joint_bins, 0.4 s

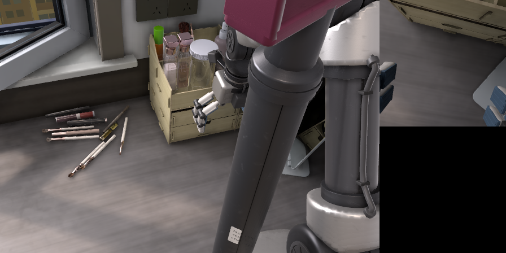R joints -38 25 116 2 29 -8, 391 284 169, 12 12 -99, 69 -73 0, 116. Torso joints 14. Camera -296 117 845, 66 24 -71, 41 -91 7

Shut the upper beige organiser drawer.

128 124 128 127 137 129 255 128
